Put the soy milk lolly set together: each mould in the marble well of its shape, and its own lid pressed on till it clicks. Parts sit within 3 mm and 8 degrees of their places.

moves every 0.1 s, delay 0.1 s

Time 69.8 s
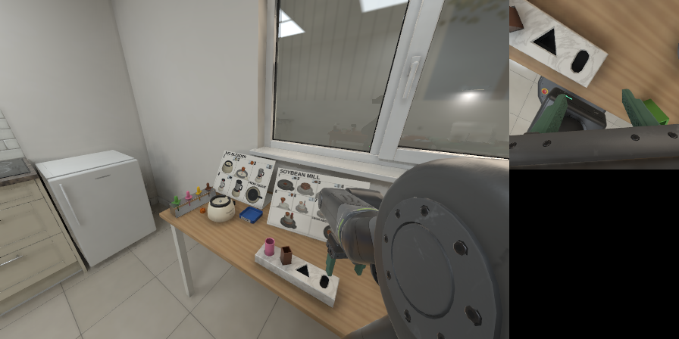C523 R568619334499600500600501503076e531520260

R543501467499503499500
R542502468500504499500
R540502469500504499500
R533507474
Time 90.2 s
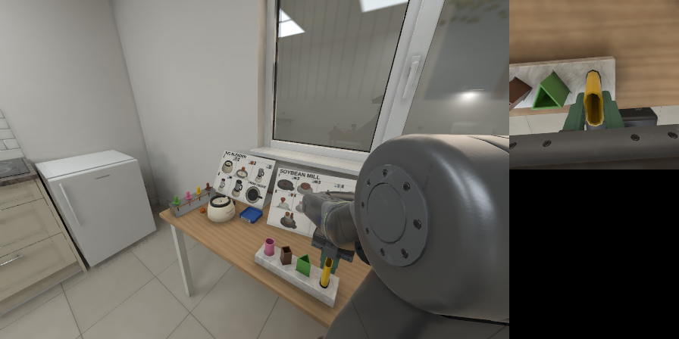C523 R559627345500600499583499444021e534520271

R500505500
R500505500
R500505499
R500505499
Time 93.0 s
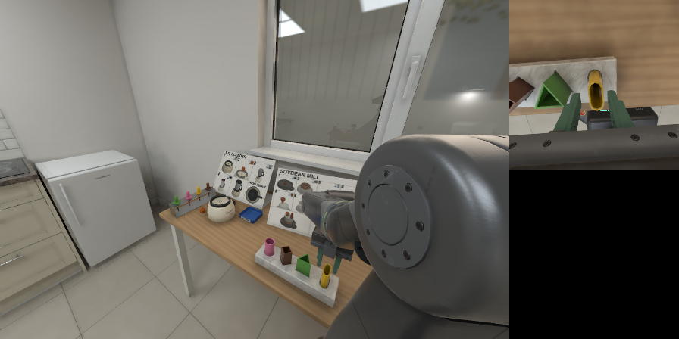C523 R558624346500600499583499445036e534520269

R472485534
R467495538
R466500540
R466500540
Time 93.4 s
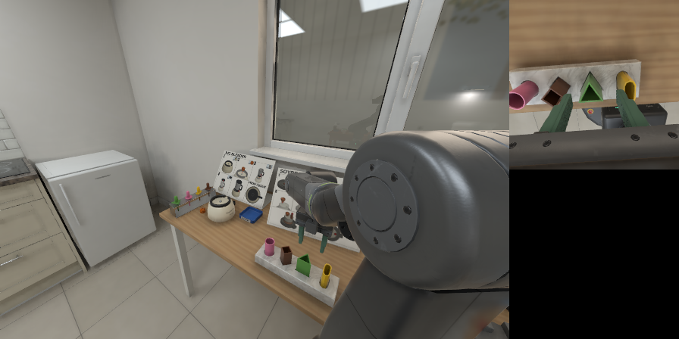C523 R547616360501600499583499444060e534520277

R466500540
R466500540
R468500539501500501500
R470500537
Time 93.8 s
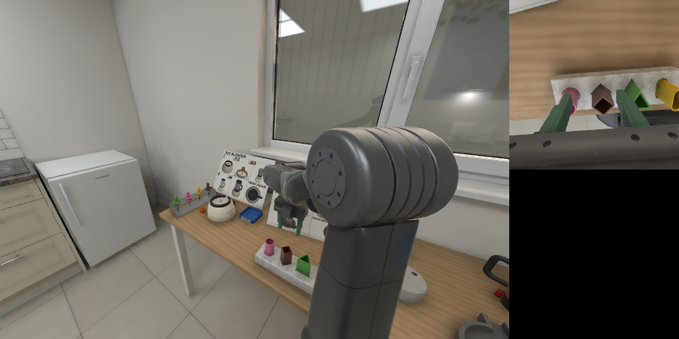C523 R531616378501600499583499445060e530522293

R475500532
R480501525
R487500516
R492500509
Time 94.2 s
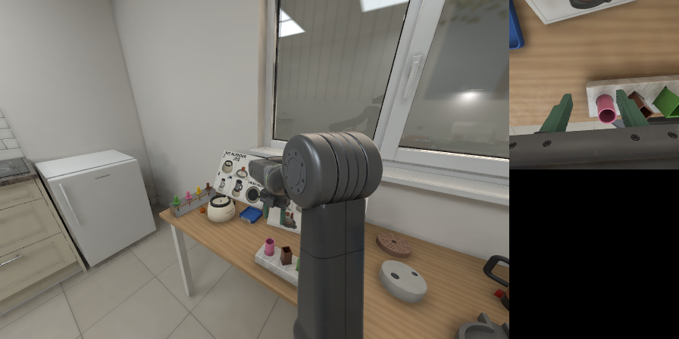C523 R520616392500600499583499444060e526525306

R497499504
hold
hold
hold
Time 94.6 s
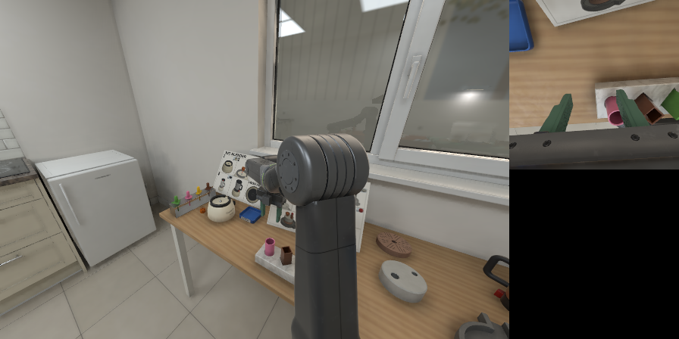C523 R518616395500600499583500445060e525526308

hold
hold
R501499498
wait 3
B500502500
B499508500
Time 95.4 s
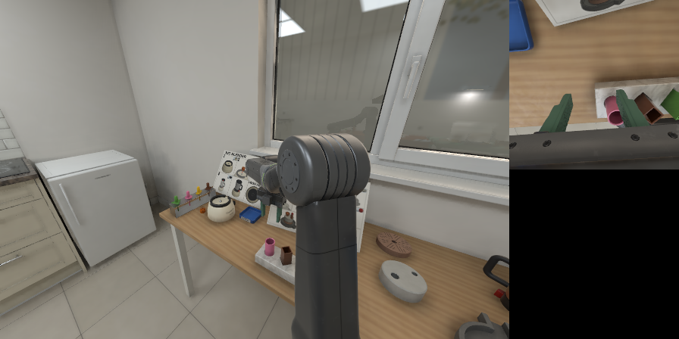C523 R518616394500600500583500445060e525526308

B498517500
B497527500
B496535500
B495542500
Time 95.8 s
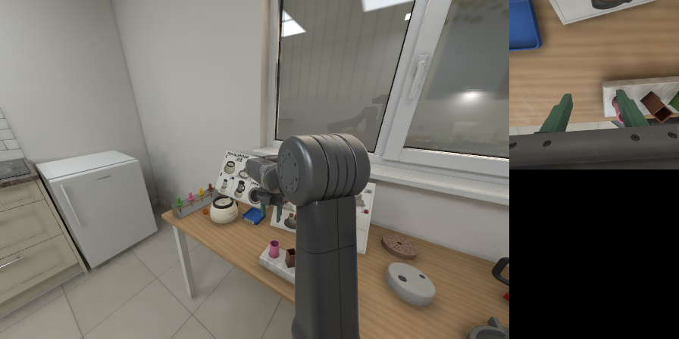C523 R518616395500600500583500445060e524526308

B494548500
B493554500
B493560499
B493563499
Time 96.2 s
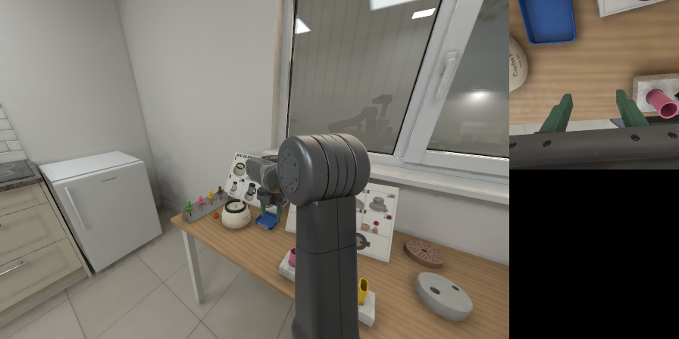C523 R518616395500600500583500445060e524526308

B492565500
B492567500
B492567500
B492566500
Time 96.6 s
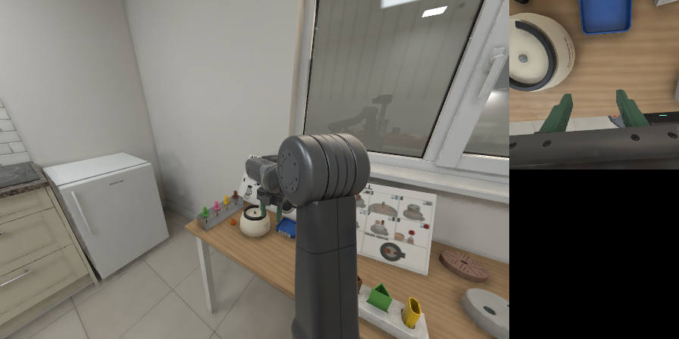C523 R518616395500600500583500445060e525526308

B493564500
B493560500
B493555499
B494549499
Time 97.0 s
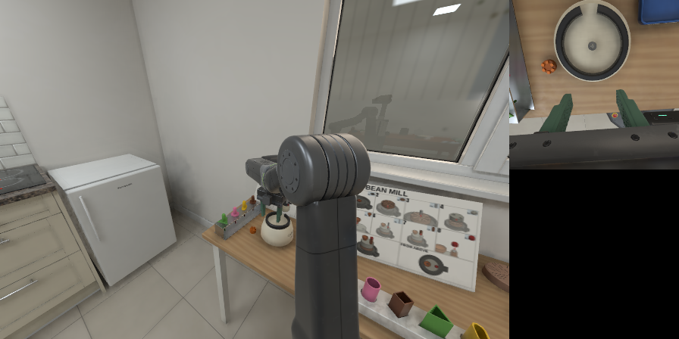C523 R518616394500600500583500445060e525526307

B495543500
B496535500
B497527500
B498519500
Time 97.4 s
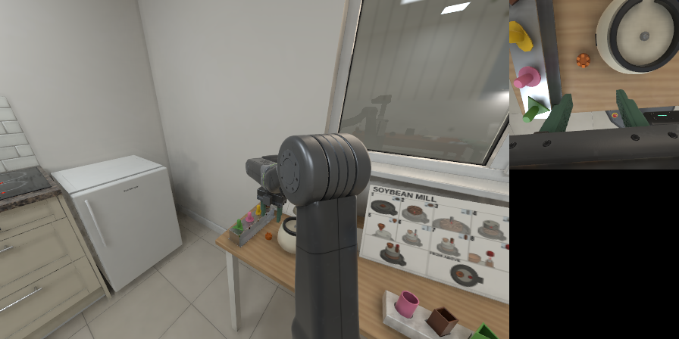C523 R518616394500600500583500445060e525526307

B499510500
hold
hold
hold
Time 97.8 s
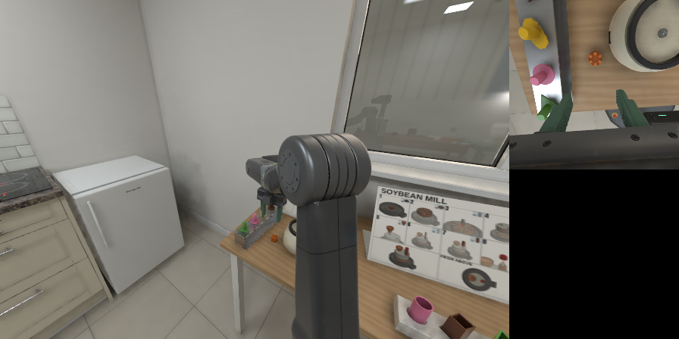C523 R518616394500600500583500445060e525526307

hold
R497500503
R493501507
R487502514
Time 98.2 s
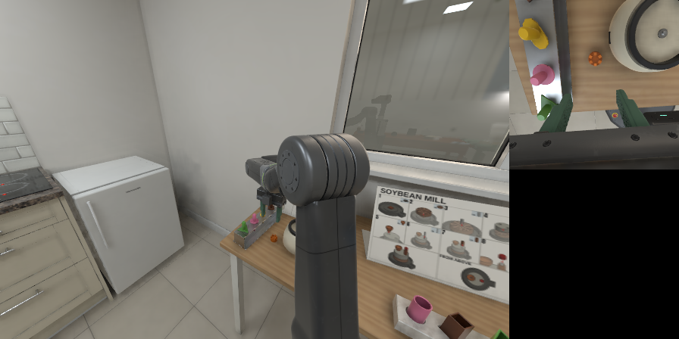C523 R517616395500600500583500445060e524526308

R481503521
R476504527
R475504528
R479504524
